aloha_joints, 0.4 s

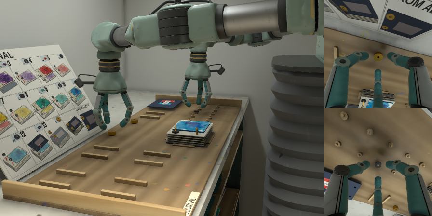R joints 73 52 -79 107 -137 109 109, 473 -279 50, 1 0 -100, 0 100 0, 42, tips 0 -29 147, 25 14 147, -25 15 146. L joints 84 1 -92 36 -123 100 -39, 651 55 50, 0 0 -100, 72 -69 0, 48, tips 0 32 147, 27 -16 147, -28 -16 147. Torso joints 340. Base. Camera 201 937 325, 31 -92 -23, -95 -32 0
[1.462, 0.016, -1.614, 0.634, -2.143, 1.746, -0.682, 0.34, 0.000, 0.032, 0.147, 0.027, -0.016, 0.147, -0.028, -0.016, 0.147, 1.268, 0.906, -1.386, 1.866, -2.383, 1.901, 1.898, 0.29, 0.000, -0.029, 0.147, 0.025, 0.014, 0.147, -0.025, 0.015, 0.146, 0.340, 0.000, 0.000, 0.000]

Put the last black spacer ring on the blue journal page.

[1.462, 0.016, -1.614, 0.636, -2.143, 1.746, -0.681, 0.34, 0.000, 0.033, 0.147, 0.027, -0.016, 0.147, -0.028, -0.016, 0.147, 1.215, 0.894, -1.392, 1.837, -2.400, 1.856, 1.905, 0.30, 0.000, -0.029, 0.147, 0.024, 0.014, 0.146, -0.025, 0.014, 0.146, 0.339, 0.000, 0.000, 0.000]
